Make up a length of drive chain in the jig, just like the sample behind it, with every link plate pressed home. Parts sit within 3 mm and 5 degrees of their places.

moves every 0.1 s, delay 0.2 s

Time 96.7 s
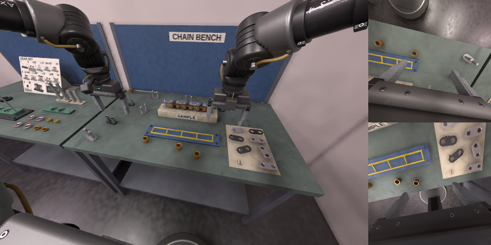C540 R536577344500600500598500478110e565482287 L423575362500600500402500522110e392488308

hold
L497502500
L492504501500501500495e493506501
L483509503500503500500e485514503
L472513505500505500495e479519504
L464518507500506500500e479519502
L461519508500507500496e482516500
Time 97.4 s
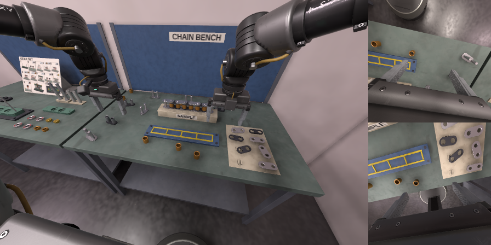C540 R536577344500600500598500478110e565482287 L417578363500600500403500525100e387492309

L461520507500507500500
L462518507500507500496
L463518507500507501500
L461519508501507501496
L461519509501507500500
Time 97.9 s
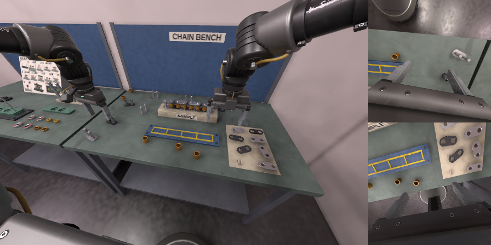C540 R536576344500600500598500478110e565482287 L395588367500600500408500538088e379500309

L461519509500507500495
L461519508500507501500
L462518508500506501496
L463517507500506500500
L464517507501506500500
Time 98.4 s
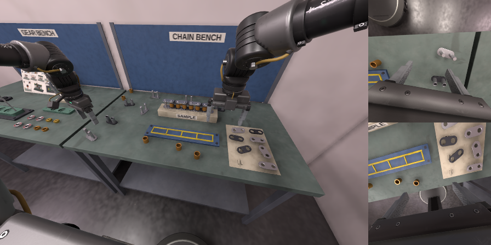C540 R536576344500600500598500478110e565482287 L376598372500600499413501549079e376507311

L470514506501505501500
L478510504501504501500
L488505503
L495501501500501500503
hold
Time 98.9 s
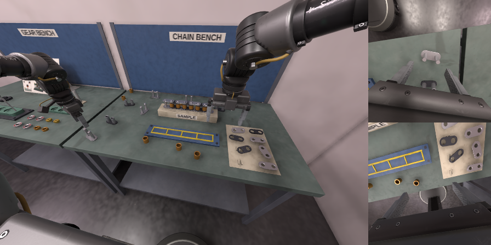C541 R536576344500600500598500478110e565482287 L364604374500600500417500555079e374512314

L501500500500500500497
hold
hold
hold
hold
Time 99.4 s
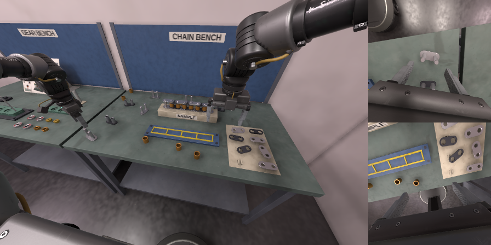C540 R536576344500600500598500478110e565482287 L364604374500600500417500555078e375512314

L500502500
L500506500
L500513500500499500500
L500518500
L500521500500499500500
L501522500500499500500
L501522500
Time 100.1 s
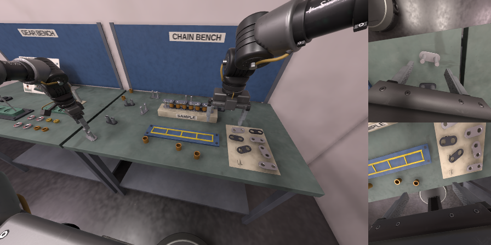C540 R536576344500600500598500478110e565482287 L364611374500600500416500554078e374516315

L501522500500499500500
L501520500
L501518501501499500500
L500514500501499500500
L500509500
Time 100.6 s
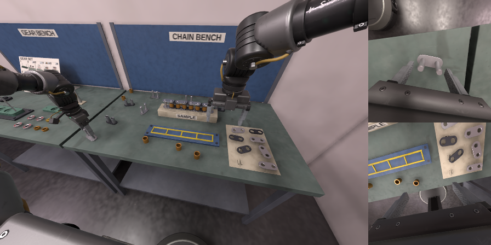C541 R536576344500600500598500478110e565482287 L364621375500600500415500553078e373522318

L500504500
L500501500
hold
hold
L500500500500500500460
L500500500500500500460
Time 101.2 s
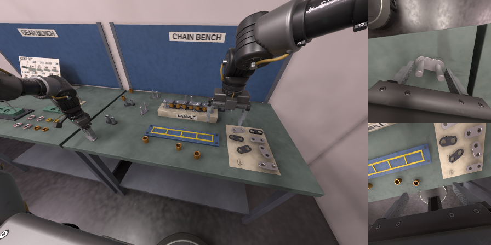C540 R536576344500600500598500478110e565482287 L364624375500600500415500553078e372524318

L500499500500500500460
L500499500500500500460
L500499500500500500490
L500499500500500500490
L500499499500500501490
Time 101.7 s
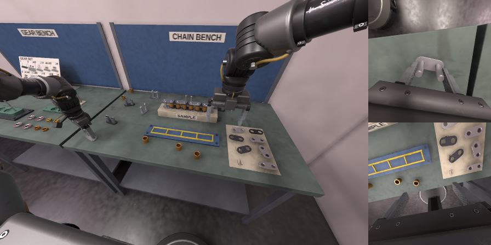C541 R536576344500600500598500478110e565482287 L364624375501600500415500553060e372524318

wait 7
L501499500
hold
hold
L501495499
L501489499
L501481500
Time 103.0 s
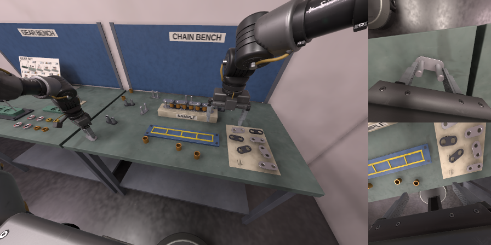C541 R536576344500600500598500478110e565482287 L364624375500600500415500553060e373524318

L502475501
L509474502500499500500
L518479503500498500500
L531488505500496500500
L540494507500495500500
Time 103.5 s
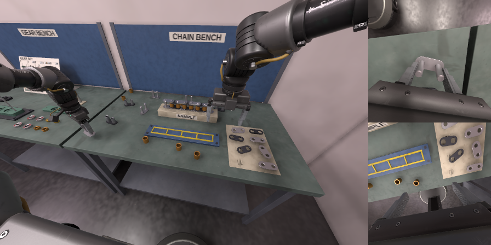C540 R536576344500600500598500478110e565482287 L369613376500600500414499551060e374518316

L546497507500495499500
L547498507500495499500
L548498507499494500500
L548497508500494500500
L548497507500495500500
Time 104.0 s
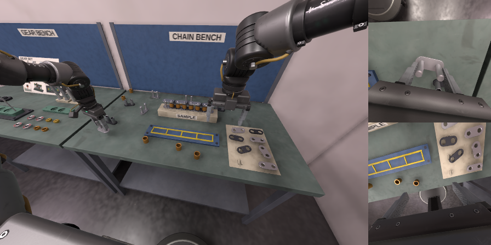C541 R536576344500600500598500478110e565482287 L390612379500600500410500543060e382515321

L547498507500495499500
L547498507500494499500
L547498507500494500500
L549498507500495500500
L549499507500495500500
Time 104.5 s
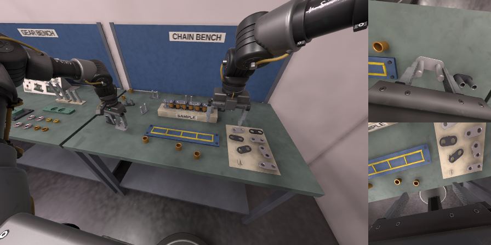C541 R536576344500600500598500478110e565482287 L414612382500600500406500533060e394514328

L549498507500494500500e524512516
L547498507500494500500e516525517
L534498504501496499500e508526513
L516499501
hold
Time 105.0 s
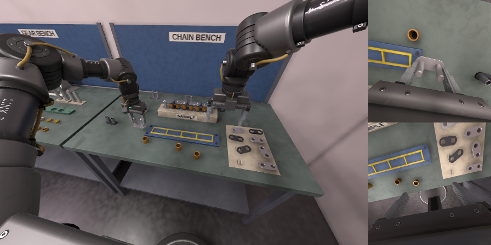C541 R536577344500600500598500478110e565482287 L437611385500600500403500525060e404522336

hold
hold
hold
hold
hold
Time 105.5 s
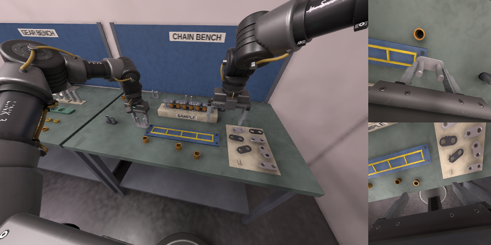C541 R536576344500600500598500478110e565482287 L438611385501600501403500525060e404522336

L498495498
L495489496e497490496
L490481492e493482491
L486474488e488479487
L484470486
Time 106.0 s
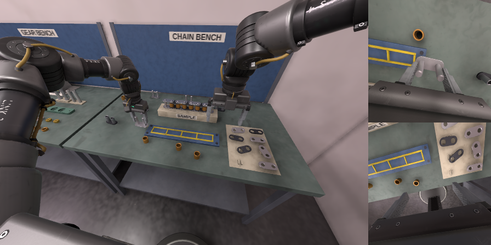C541 R536577344500600500598500478110e565482287 L435606383500600501403500525060e402519334

L483468485e486477483
L483469486e488474482
L485471487
L488477490
L492484493
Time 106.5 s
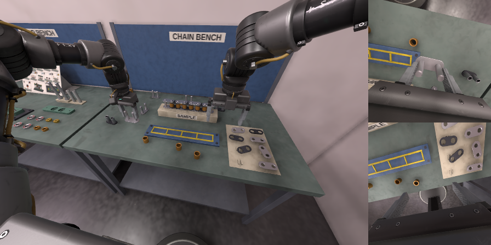C540 R536577344500600500598500478110e565482287 L427592377501600501403500525060e395508326

L496492496
hold
hold
L501498500
hold
hold
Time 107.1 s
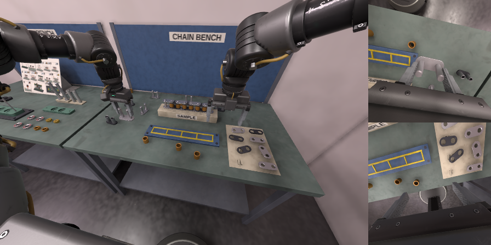C541 R536577344500600500598500478110e565482287 L425589375501600501403500525060e393506323

L498497494
L496495487
L492491475
L490488465e478487476
L488486457e475486470
L487486454499500500500e475485467
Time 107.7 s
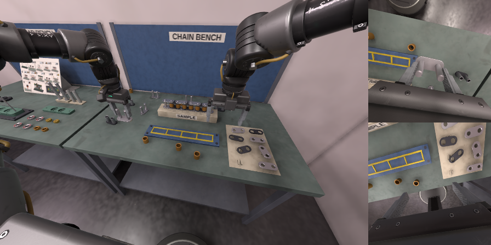C541 R536577344500600500598500478110e565482287 L423587369500600501403500525060e386503317

L487486452e475487465
L487486452e477486462
L487487453e478488461
L487487455e481488461
L487487456e483489461
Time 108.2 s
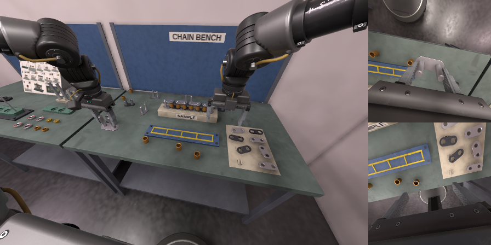C541 R536577344500600500598500478110e565482287 L416581346501600501403500525060e373496299

L487488459e485491461
L490491468e490491468
L494494479e495494479
L497496490
hold
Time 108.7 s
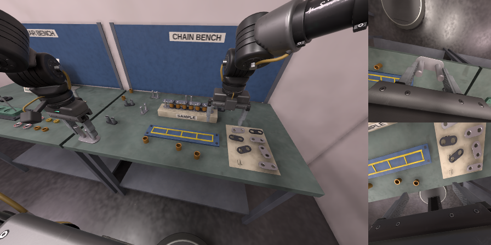C540 R536577344500600500598500478110e565482288 L410576326501600501403500525060e366493283

L500499499
hold
hold
L500499500
L498499500500498500500
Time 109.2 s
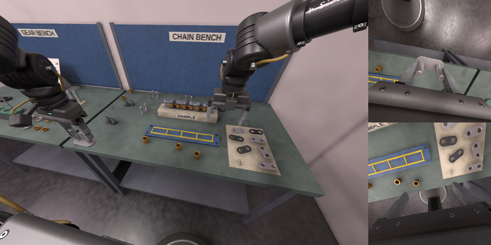C541 R536577344500600500598500478110e565482287 L409575325500600500403500525060e366492281

L495500499499496499500
L491501498499494497500e492506491
L487503497499492495500e489508488
L483506496498490494500e485512485
L482510496498488493500e481518485
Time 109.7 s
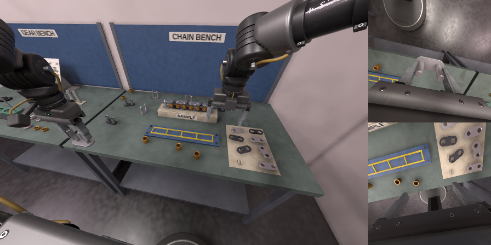C541 R536577344500600500598500478110e565482287 L406576325504600499402504517060e362495278

L483516496498486491500e477526484
L486523496498485488500e473537484
L493528497498486487500e471549488
L500528499498489488500e473556496
L507525501499493489500e478560503
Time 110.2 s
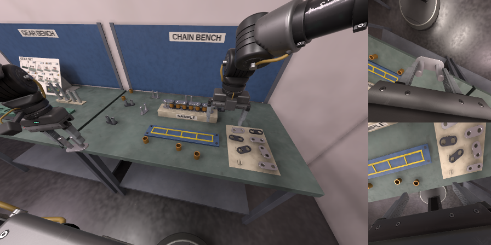C540 R536577344500600500598500478110e565483287 L399584323521598498402520495060e350511271

L511521503500496491500e483563508
L513518503500497492500e489564512
L512514503500498494500e495550512
L511510502500499495500e498531508
L509507502500500496500e500517505
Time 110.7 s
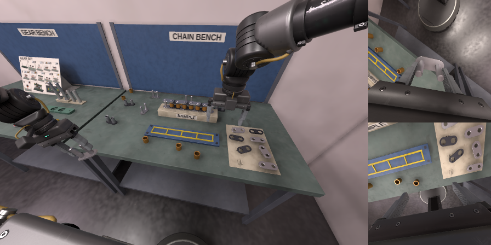C541 R536576344500600500598500478110e565482287 L403597324538592500409538485060e342541275

L510506502500500496500e500510503
L512509503500500495500e500508502
L516510504500501494500e501507503
L518511505500502493500
L519510505500502493500
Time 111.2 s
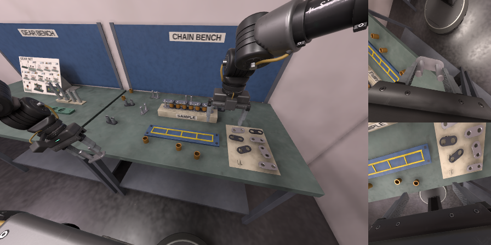C541 R536576344500600500598500478110e565482287 L409601326546589499412545485060e342548277

L520509505500502494500
L519507504500502495500e502510509
L517506504500503495500e502506508
Re500500501 L514504503500502496500e502502507
L510502502500502497500e502501505
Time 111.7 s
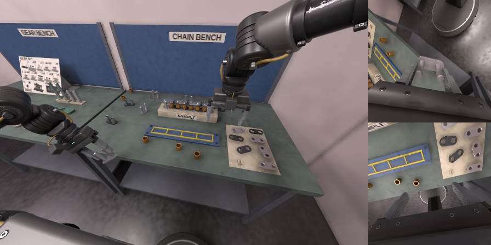C541 R536577344500600500598500478110e565482288 L418607328553584497416553488060e344553281

L506500501
hold
hold
hold
hold
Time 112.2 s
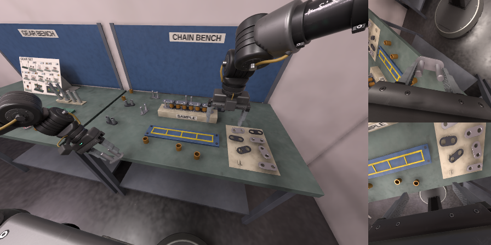C541 R536577344500600500598500478110e565483288 L421608329556583496418556490060e344554283

L501500500
L503500501
L507501502500501501500
L511502503500502503500e506507517
L515503505500503504500e509506524
L519503507500504504500e513505528
L523503508501505505500e517506534
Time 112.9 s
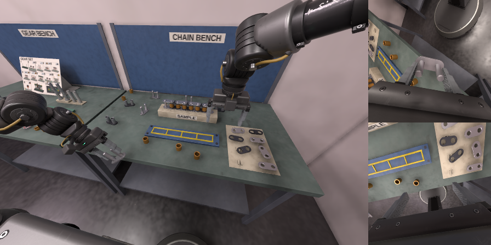C540 R536577344500600500598500478110e565483287 L425609330554584495416553491060e347556289

L526503508501506506500e521501539
L528503509501507508500e526496542
L530501510502507508500e529489544
Re500502498 L532500511502508509500e535483545
L532498512503509510500e539474545
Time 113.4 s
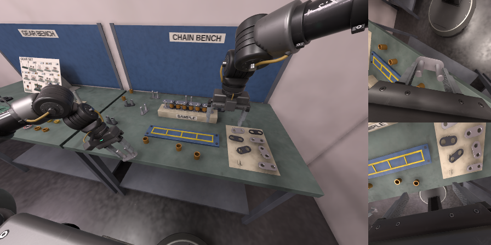C541 R536578344500600500598500478110e566483288 L439612335542590491410543502060e359557309

Re500502498 L530496513503509511500e543467542
L526492515504509511500e543459534
L520492516504508512500e543456527
L514486519505506511500e541451519
L507485520505504511500e536451511
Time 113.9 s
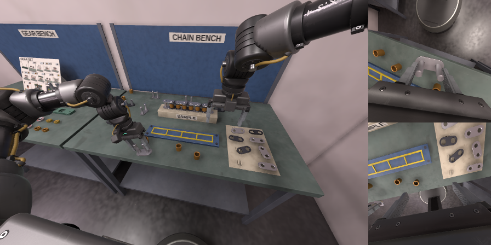C541 R536576344500600500598500478110e565482287 L452609342523597491405524518060e380538328

L500482521504503510500e531453504
L495481521504501509500e526457499
L492480520503500507500e520462495
L490480518503499506500e516468494
L490482515502498505500e512474493
